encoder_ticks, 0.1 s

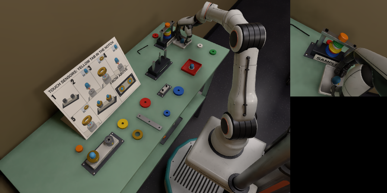R joints 50 27 87 19 43 -61, 574 -475 876, 0 0 -100, 94 -33 0, 36, tips 21 38 176, 34 95 178, 9 95 178, -14 57 94, -30 55 85. Torso joints 383. Camera 134 556 1749, 35 -47 -81, -82 -57 -2
2614,2361,3032,2268,2535,1352,36,21,38,176,34,95,178,9,95,178,-14,57,94,-30,55,85,383

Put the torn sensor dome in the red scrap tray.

2614,2361,3032,2267,2535,1352,29,21,42,176,34,90,178,9,90,178,-14,57,93,-30,56,84,383
